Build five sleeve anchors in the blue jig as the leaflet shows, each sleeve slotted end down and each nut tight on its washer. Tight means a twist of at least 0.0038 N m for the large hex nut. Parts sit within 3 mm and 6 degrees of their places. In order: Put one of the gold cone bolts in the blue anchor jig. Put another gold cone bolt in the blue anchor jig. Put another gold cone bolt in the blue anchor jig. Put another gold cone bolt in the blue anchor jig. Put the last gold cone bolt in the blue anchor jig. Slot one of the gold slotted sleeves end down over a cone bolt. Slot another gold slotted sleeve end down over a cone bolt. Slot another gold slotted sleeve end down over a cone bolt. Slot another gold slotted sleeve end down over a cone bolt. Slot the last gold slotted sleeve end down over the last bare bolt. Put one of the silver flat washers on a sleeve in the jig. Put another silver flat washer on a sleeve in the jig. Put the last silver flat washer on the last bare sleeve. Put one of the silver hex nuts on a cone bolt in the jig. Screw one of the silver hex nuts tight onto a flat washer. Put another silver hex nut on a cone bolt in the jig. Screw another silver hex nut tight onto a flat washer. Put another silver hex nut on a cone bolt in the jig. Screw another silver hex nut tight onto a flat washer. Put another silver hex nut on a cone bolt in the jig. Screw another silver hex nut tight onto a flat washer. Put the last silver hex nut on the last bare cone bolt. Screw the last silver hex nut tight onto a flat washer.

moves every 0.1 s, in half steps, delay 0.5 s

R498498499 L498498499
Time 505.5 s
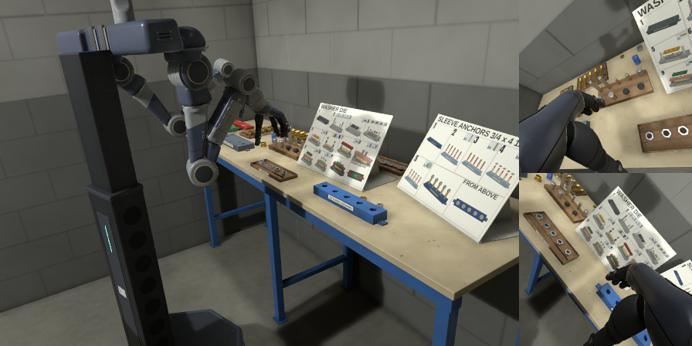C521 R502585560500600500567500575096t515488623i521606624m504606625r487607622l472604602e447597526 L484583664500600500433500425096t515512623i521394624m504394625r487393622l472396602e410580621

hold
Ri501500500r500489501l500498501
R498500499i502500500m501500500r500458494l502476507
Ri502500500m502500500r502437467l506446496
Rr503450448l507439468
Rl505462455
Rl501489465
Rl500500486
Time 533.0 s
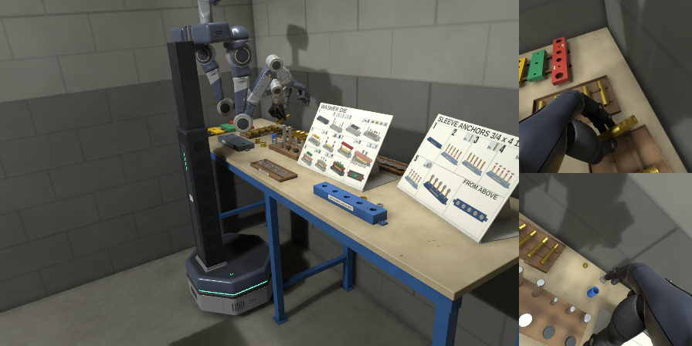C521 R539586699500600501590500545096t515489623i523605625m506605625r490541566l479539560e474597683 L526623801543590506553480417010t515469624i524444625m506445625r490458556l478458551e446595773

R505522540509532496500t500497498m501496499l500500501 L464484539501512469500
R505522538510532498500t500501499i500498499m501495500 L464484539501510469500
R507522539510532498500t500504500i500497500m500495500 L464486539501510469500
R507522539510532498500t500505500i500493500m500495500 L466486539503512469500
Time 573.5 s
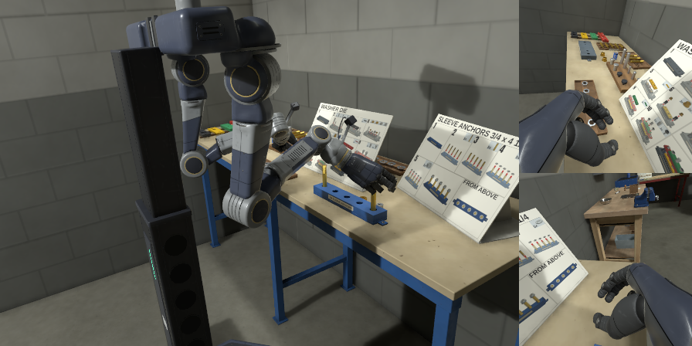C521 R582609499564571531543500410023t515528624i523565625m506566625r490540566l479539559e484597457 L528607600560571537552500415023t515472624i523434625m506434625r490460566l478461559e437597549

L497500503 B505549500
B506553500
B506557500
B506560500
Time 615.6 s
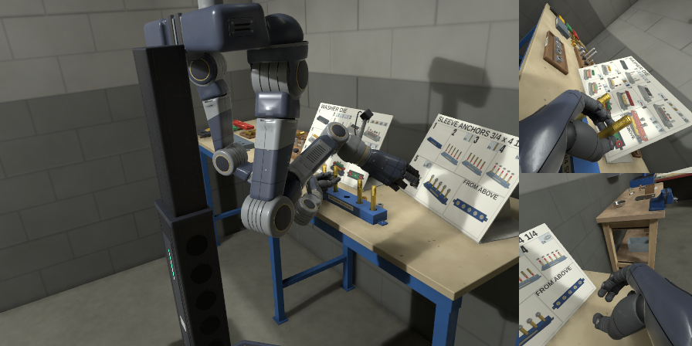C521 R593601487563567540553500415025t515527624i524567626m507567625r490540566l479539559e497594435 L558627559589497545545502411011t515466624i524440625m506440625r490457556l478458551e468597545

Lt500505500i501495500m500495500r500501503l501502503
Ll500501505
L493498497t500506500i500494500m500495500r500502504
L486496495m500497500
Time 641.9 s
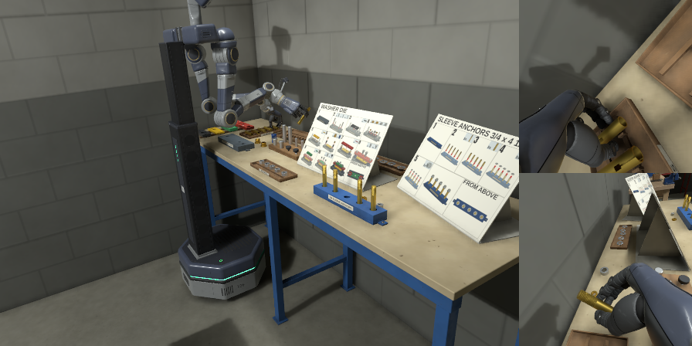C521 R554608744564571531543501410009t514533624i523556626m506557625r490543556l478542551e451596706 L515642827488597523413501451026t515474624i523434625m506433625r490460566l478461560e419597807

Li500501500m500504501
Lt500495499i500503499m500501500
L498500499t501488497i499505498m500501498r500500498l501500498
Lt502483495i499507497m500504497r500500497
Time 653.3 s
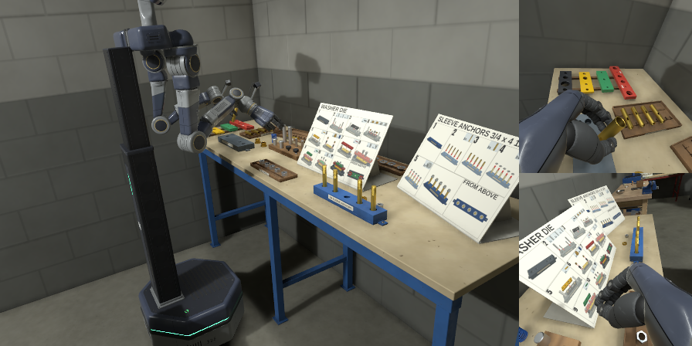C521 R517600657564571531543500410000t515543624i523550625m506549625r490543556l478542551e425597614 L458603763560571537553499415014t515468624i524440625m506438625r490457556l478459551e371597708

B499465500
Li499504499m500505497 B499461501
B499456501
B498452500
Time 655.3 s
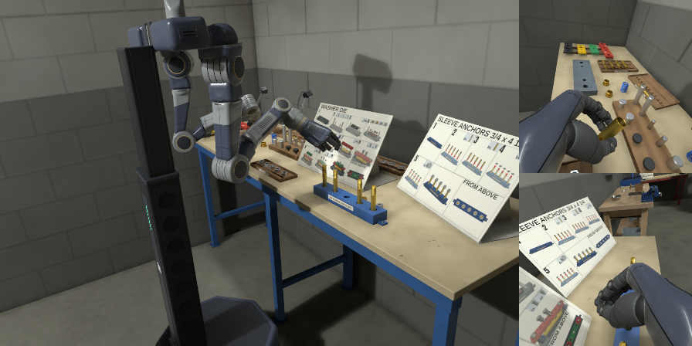C521 R564600567563571531543500410000t515543624i523550625m506549625r490543556l478542551e472597522 L505603673560571537553499415014t515468624i523440625m506439624r490457556l478459551e417597616

B498446500
B498449500
B498453500
R496498501 B499458500
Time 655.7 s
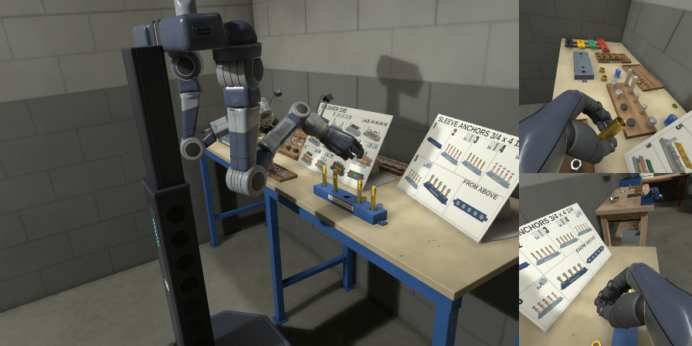C521 R578600537563571531543500410000t515543624i523550625m506549625r490543556l478542551e488597490 L519603643560571537553499415014t515468624i523440625m506439624r490457556l478459551e433597584

B499463500
Lt500491498i499505498m500504499 B499467500
B499472500
B499478500
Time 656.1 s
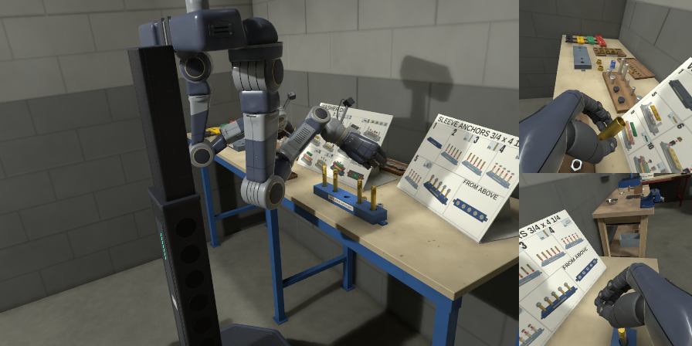C521 R588600518563571531544500410000t515543624i523550625m506549625r490543556l478542551e496597474 L529603624560571537553499415014t515468624i523440625m506439624r490457556l478459551e442597568

B499484500
B500489500
hold
hold
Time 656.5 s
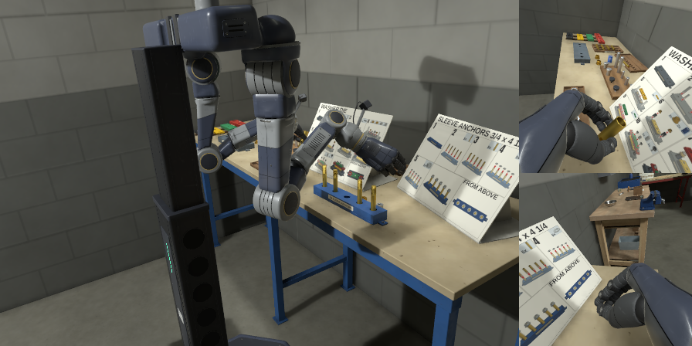C521 R596600503563571531544500410000t515543624i523550625m506549625r490543556l478542551e504597459 L537603609560571537553499415014t515468624i523440625m506439624r490457556l478459551e449597553

hold
hold
hold
hold
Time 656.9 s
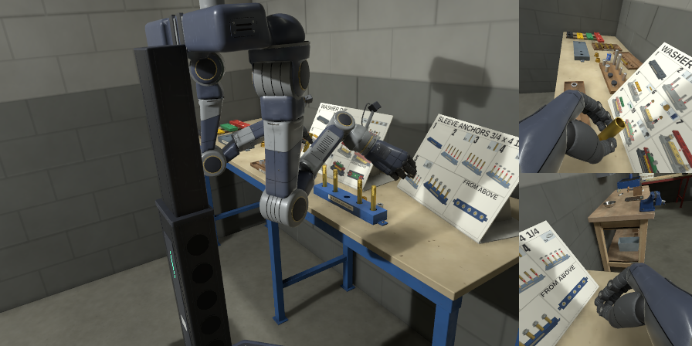C521 R599600495563571531544500410000t515543624i523550625m506549625r490543556l478542551e507597452 L540603602560571537553499415014t514468624i523441625m506439624r490457556l478459551e453597545

hold
hold
hold
hold
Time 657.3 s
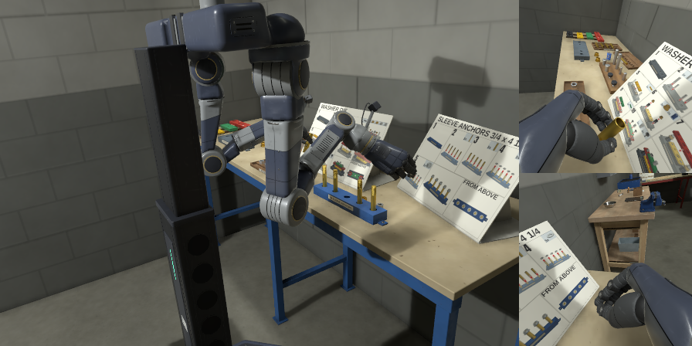C521 R599600496563571531544500410000t515543624i523550625m506549625r490543556l478542551e507597452 L540603603560571537553499415014t514468624i523441625m506439624r490457556l478459551e453597546

B500504500
Lt502491497i500503499 B500510500
B501515500
B501521500
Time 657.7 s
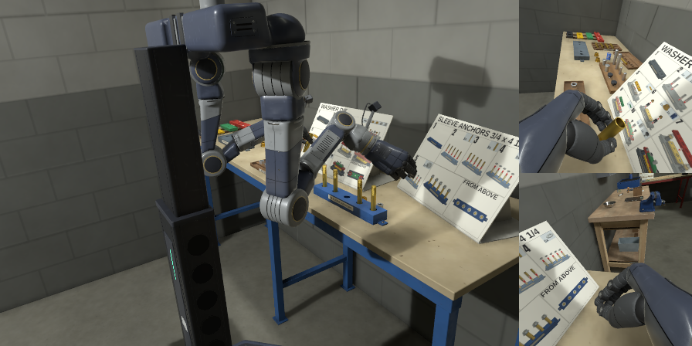C521 R599600496563571531543500410000t515543624i523550625m506549625r490543556l478542551e507597452 L540603602560571537553499415014t514468624i523441625m506439624r490457556l478459551e453597546

B501527500
B501532500
B501537500
B501542500
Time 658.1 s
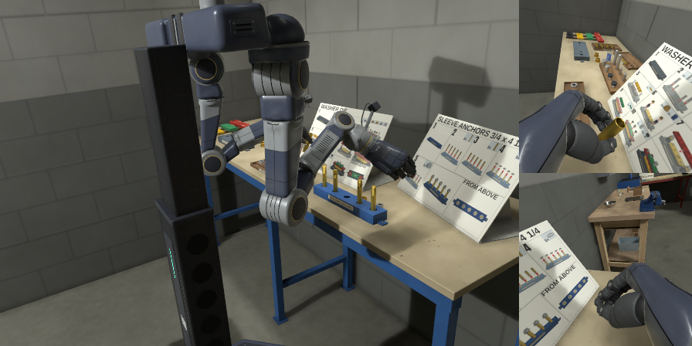C521 R599600497563571531543501410000t515543624i523550625m506549625r490543556l478542551e506597454 L540603603560571537553500415014t514468624i523441625m506439624r490457556l478459551e452597547

B501546501
B502550501
B502554500
B502557500
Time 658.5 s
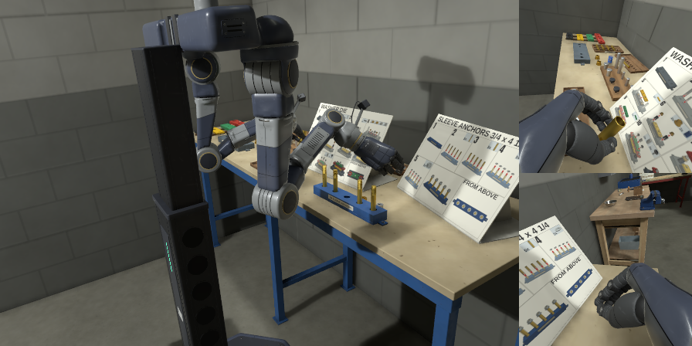C521 R593600508563571531544500410000t515543624i523550625m506549625r490543556l478542551e501597464 L535603614560571537553499415014t515468624i524440625m506439624r490457556l478459551e447597558

B502560500
B502563500
B502565500
B502567501
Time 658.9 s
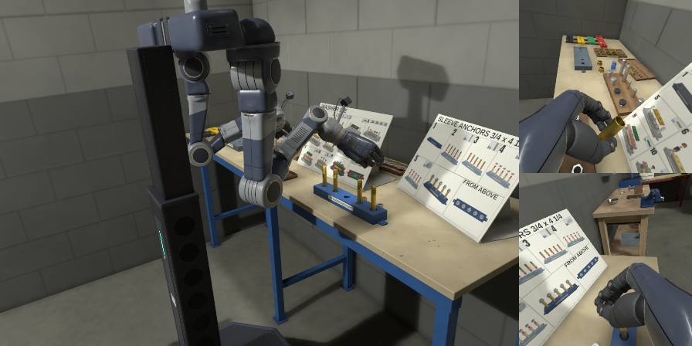C521 R584600526563571531544500410000t515543624i523550625m506549625r490543556l478542551e492597482 L525603632560571537553499415014t515468624i524440625m506439624r490457556l478459551e438597576

B502568501
B502569500
B502569500
B502568500
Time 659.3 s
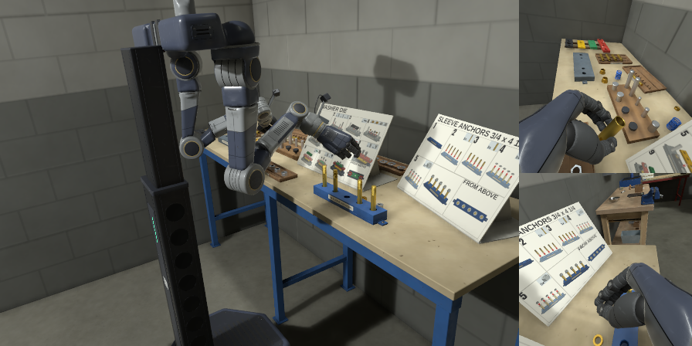C521 R570600553563571531544500410000t515543624i523550625m506549625r490543556l478542551e477597512 L511603659560571537553499415014t515468624i524440625m506439624r490457556l478459551e422597606

Lt500492498i499504499 B502567500
B502567500
B502565501
B502562501
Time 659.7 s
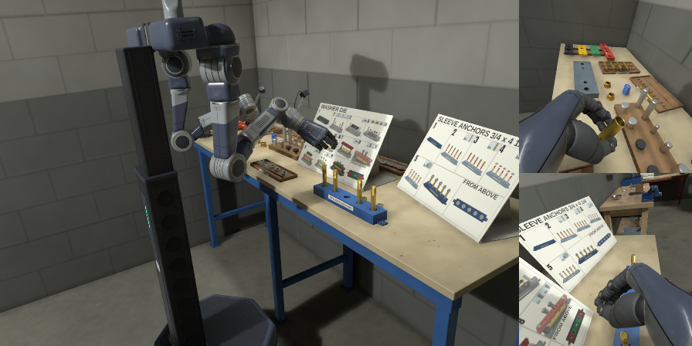C521 R558600577563571531544500410000t515543624i523550625m506549625r490543556l478542551e466597533 L499603683560571537553499415014t515468624i524440625m506439624r490457556l478459551e411597626

B502559500
B502557500
B501553500
B501549500
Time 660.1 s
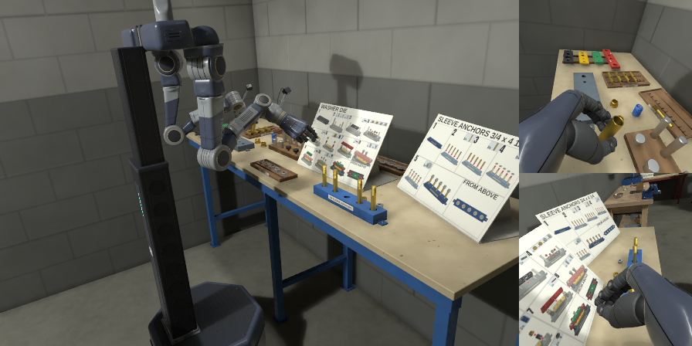C521 R542600607563571531544500410000t515543624i523550625m506549625r490543556l478542551e449597566 L483603714560571537553499415014t515468624i523440625m506439625r490457556l478459551e394597660

B502545500
B502541500
B501535500
B500530501
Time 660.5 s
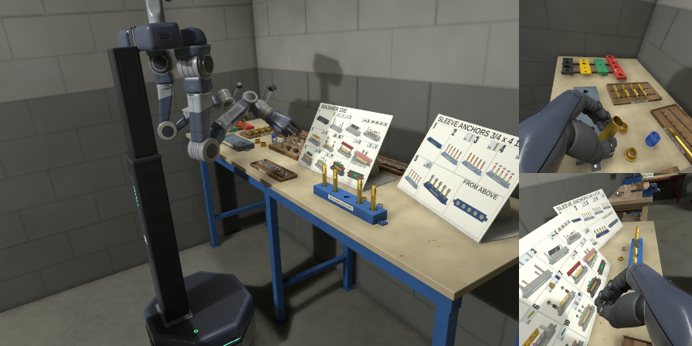C521 R531600628563571531544500410000t515543624i523550625m506549625r490543556l478542551e440597584 L472603735560571537553499415014t515468624i523440625m506439625r490457556l478459551e385597677

B500525501
B501519500
B501514500
B500508500
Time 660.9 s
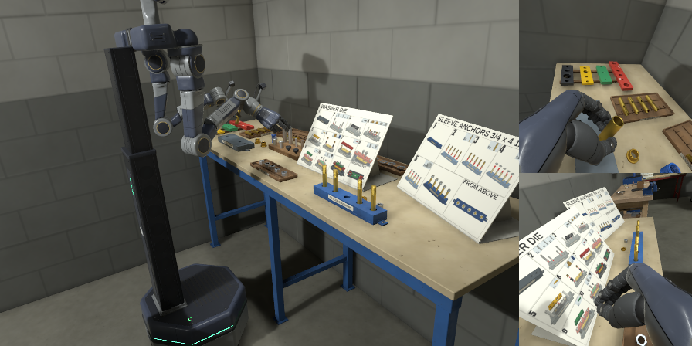C521 R522600647563571531544500410000t515543624i523550625m506549625r490543556l478542551e431597602 L463603753560571537553499415014t515468624i523440625m506439625r490457556l478459551e376597696

B501503500
B506502502
B515504506
B524508509
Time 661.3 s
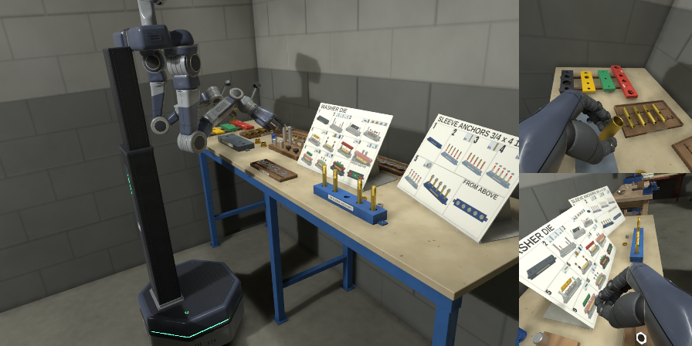C521 R516600657563571531544500410000t515543624i523550625m506549625r490543556l478542551e425597612 L457603763560571537553499415014t515468624i523440625m506439625r490457556l478459551e370597706

B533511512
B540513515
B546515518
B551517520
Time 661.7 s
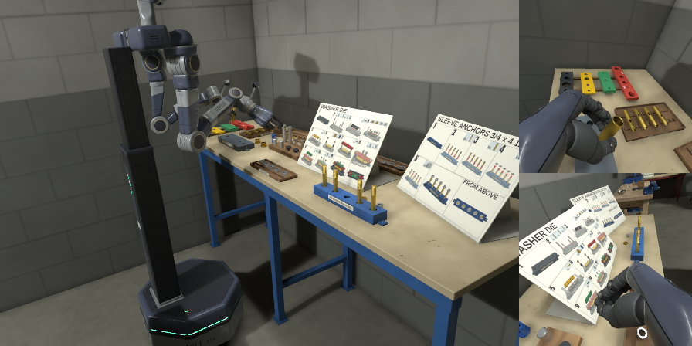C521 R516600659563571531544500410000t515543624i523550625m506549625r490543556l478542551e425597615 L457603765560571537554499416014t515468624i523440625m506439625r490457556l478459551e370597708

B555519521
B556519521
B556519522
B556519522
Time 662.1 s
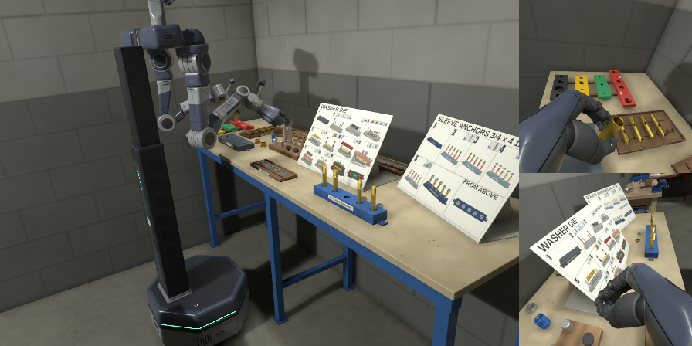C521 R528600678562571534548500412000t515543624i523550625m506549625r490543556l478542551e441597632 L463603781558571540557499418014t515468624i523440625m506439625r490457556l478459551e381597722

B553518520
B549516518
B544515517
B537513515
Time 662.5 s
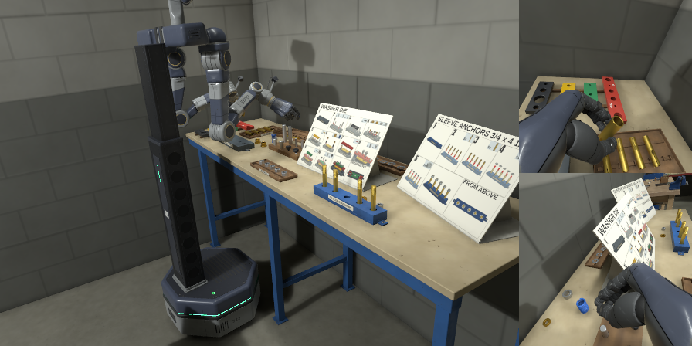C521 R541600703560571537553500415000t515543624i523550625m506549625r490543556l478542551e455597649 L471603802556571543562499421014t515468624i523440625m506439625r490457556l478459551e390597737

B529509511
B521506508
B512504505
hold
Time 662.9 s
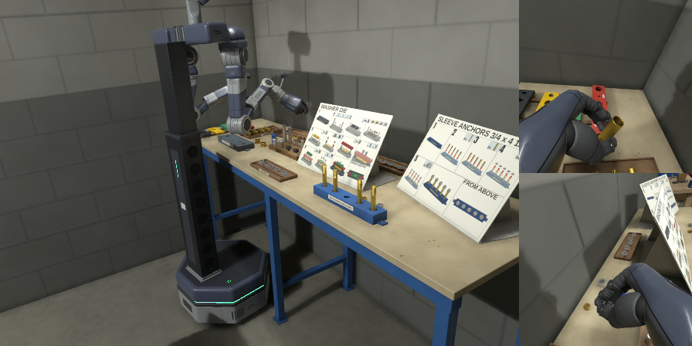C521 R554600732557571541558500419000t515543624i523550625m506549625r490543556l478542551e471597672 L478604827553571546567499425014t515468624i523440625m506439625r490457556l478459551e401597756

hold
R495498497498496500500
R494502501494492501500t501508497i499495498m500496498r500500499
R492504508490486500500t501511496i499494498m500495498
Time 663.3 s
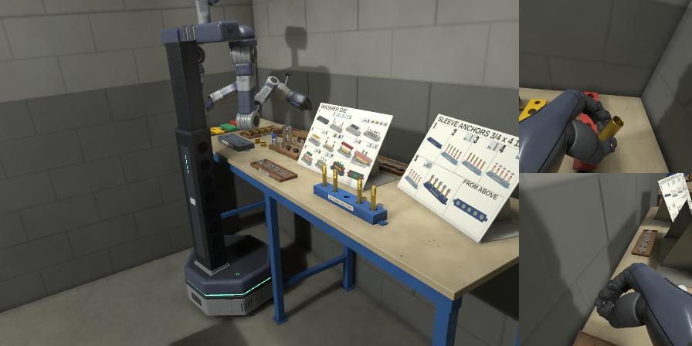C521 R561600749556571543561500421000t515543624i523550625m506549625r490543556l478542551e480597686 L481604841551571548569499428014t515468624i523440625m506439625r490457556l478459551e407597767

R486504509488480501500
R479506509484474502500t501507497i498497498m500498498r500499502l500499501 Lt500492498i500504499m499505498
R477506507480470503500t500500499i500502499m500502499r500498506l501499503
R477504507480468503500t500494500i501509501m500507500r500499506l501498507
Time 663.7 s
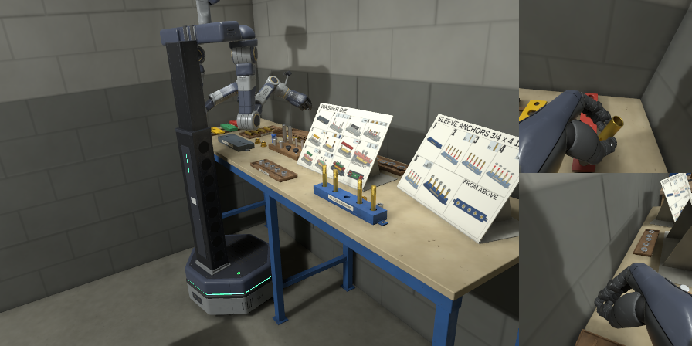C521 R560600749555571544562500422000t515543624i523550625m506549625r490543556l478542551e481597687 L481603841551571549570499428014t515468624i523440625m506439625r490457556l478459551e407597768

R477506507480468503500t500494501i501506501r500498508
R478506509480470503500t500494501i499505500m500506501r500499505l500499504
R478508511480470503500t500496501i499503500m500504501r500499503
R478506511480468503500r500500501l500500502
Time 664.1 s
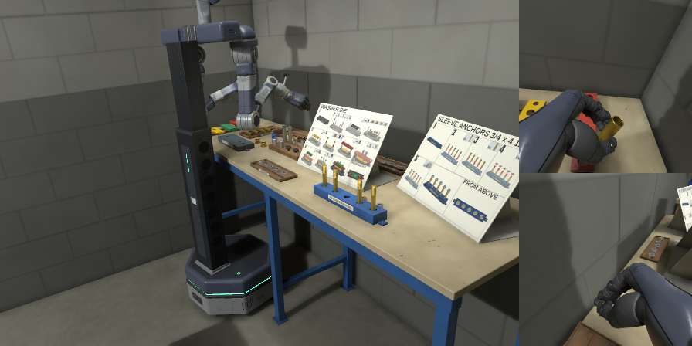C521 R557602752546577544575492435000t515543624i524550625m506550625r490542557l478541552e480597683 L481603842551571549570499428013t515468624i524440625m506439624r490457556l478459551e408597768

R476506510480468503500t500497500i500503500m500502500
R476506510480470503500t500498500
R476506512480470503500t500498500i500502500m500502500
R476506512480468503500
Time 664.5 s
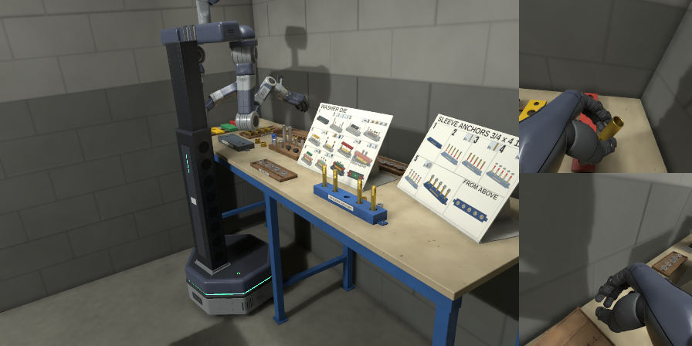C521 R552603754534585540589485456005t515537624i524557625m506557625r490540565l479539558e479596680 L481603841551571549570499428013t515468624i524441625m506439624r490457556l478459551e408597768

R476506512480468503500t500498500i500502500m500502500
R476506512482470502500
R476506512482470502500t500498500i500502500m500502500
R476508512480468503500
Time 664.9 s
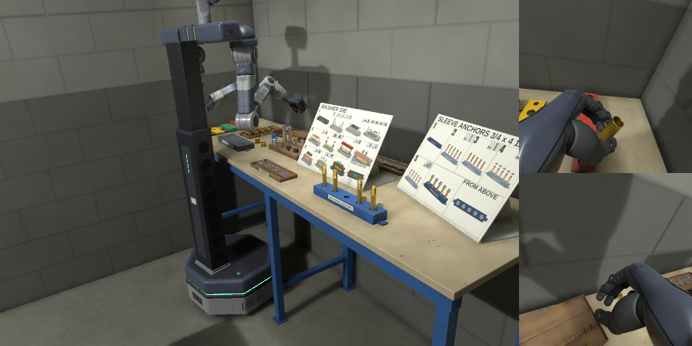C521 R546605757523591533597482481011t515534624i524560625m506560625r490540566l479539560e479596679 L481603841551571549570499428013t515468624i524441625m506439624r490457556l478459551e408597768

R476508512480468503500t500498500i500501500m500502500
R478512511480472503500i500501500
R480518511482474504500
R483526508486476503500
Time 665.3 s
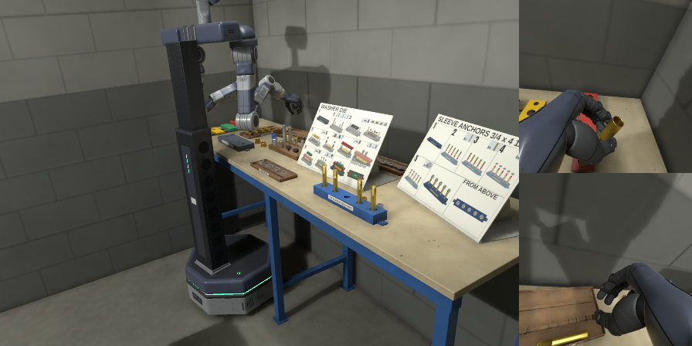C521 R541607759514596523598484508015t515532624i524562625m506562625r490540566l479539560e479596679 L481603841551571549570499428013t515468624i524441625m506439624r490457556l478459551e408597768

R487536505488480501500
R488544503490484500500
R490548502490486502500
R492550502490486502500
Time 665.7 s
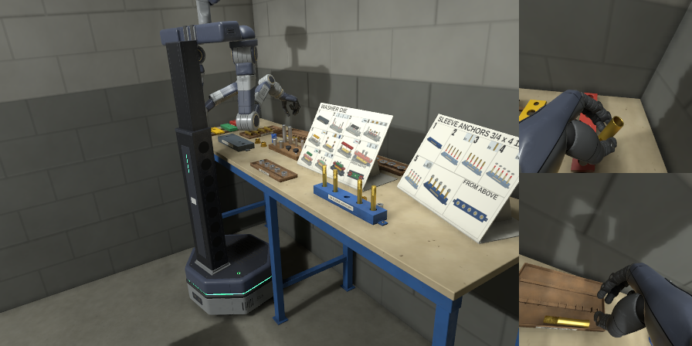C521 R537609761509599512595488530018t514530624i524563625m506564625r490540566l479539560e480597682 L481603841551571549570499428013t515468624i524441625m506439624r490457556l478459551e408597768

R493550504492486502500
R493544504494488499500
R494536501494490499500
R494526501496492501500
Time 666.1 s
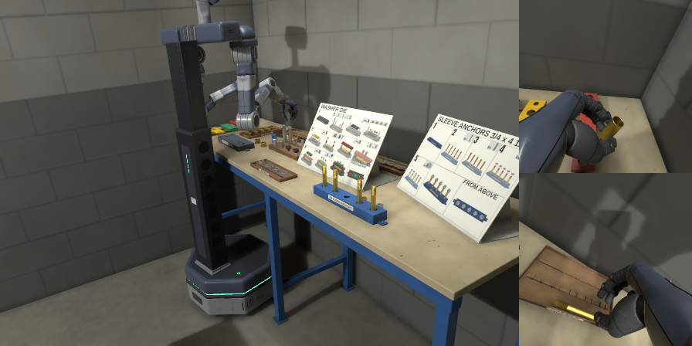C521 R533619763505600502588494547019t514530624i524564625m506564625r490540566l479539560e480597680 L481603841551571549570499428013t515468624i524441625m506439624r490457556l478459551e408597768

R496516501498496500500
R498508499
hold
R500498498
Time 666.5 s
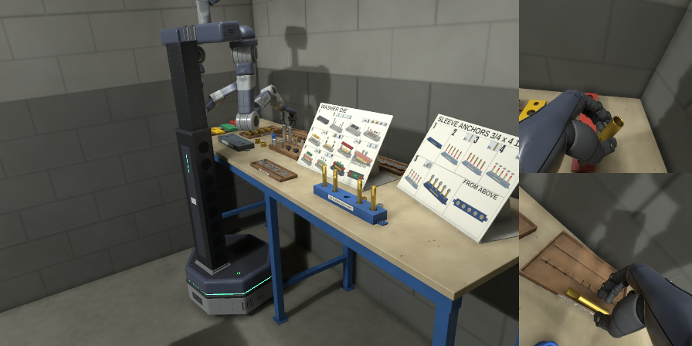C521 R532629764505600496583498556019t514530624i524564625m506564625r490540566l479539560e479596679 L481603841551571549570499428013t515468624i524441625m506439624r490457556l478459551e408597768

hold
hold
L501500498500504502500t500494499i499503499m500504498
L503502497501508506500i499502499
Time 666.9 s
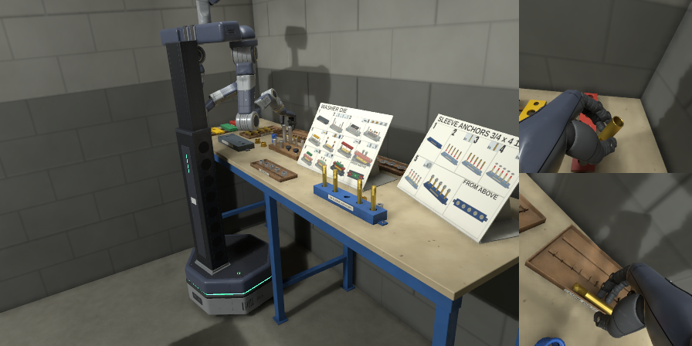C521 R531633764504600495581500558019t514530624i524564625m506564625r490540566l479539560e479596679 L481603841551571549570499428013t515468624i524441625m506439624r490457556l478459551e408597768

L507506496503512512500t500495499m500503499r500500501l500500501
L511508493502518516500i500501500
L517510492503524520500r500501502
L519512492503526522500m500502499l501501501
L519514492504528524500t500495499r500501502l501501501
